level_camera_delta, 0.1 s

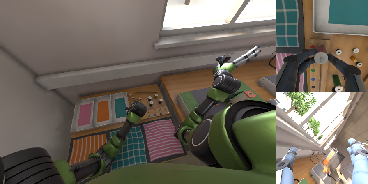R 550 304 462, 69 -36 62, 22 -72 -66, 126, tips 0 -75 146, 12 74 147, -12 74 147. L -8 716 293, 0 100 0, -18 0 98, 22, tips 0 20 145, 12 -21 147, -12 -18 146. Base. Head -10 55. Camera 791, 0 82 57, 100 0 0

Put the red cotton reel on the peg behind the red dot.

R500500500t500500500i500500500m500500500 L500508500500500500485t500493498i500508497m500504499 B500500500
